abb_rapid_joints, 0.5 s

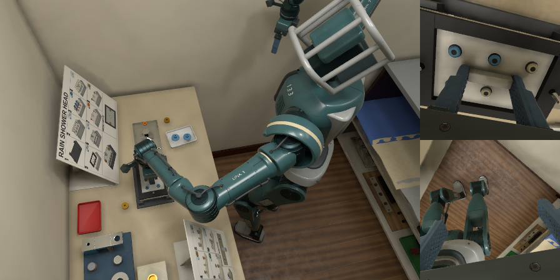R joints 13 143 12 138 146 -70 37, 249 -251 347, 0 0 -100, 0 -100 0, 110. L joints 74 63 -91 87 83 -74 65, 472 393 60, 1 0 -100, 65 -76 1, 50. Torso joints 460. Base. Camera 90 779 1195, 19 -48 -85, -89 -46 6
T_ROB_R: MoveAbsJ [13.3,142.5,12.1,137.9,145.7,-70.2,36.8], vmax, fine, tool0;
T_ROB_R: g_MoveTo 110.0;
T_ROB_L: MoveAbsJ [73.8,63.4,-90.9,87.4,83.2,-73.8,65.3], vmax, fine, tool0;
T_ROB_L: g_MoveTo 49.5;
Set_torso [460.3];
Set_base [0.0,0.0,0.0];

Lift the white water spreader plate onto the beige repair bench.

T_ROB_L: MoveAbsJ [75.4,64.4,-89.7,88.9,83.8,-76.4,65.5], vmax, fine, tool0;
T_ROB_L: g_MoveTo 39.2;
Set_base [-0.1,0.0,0.0];
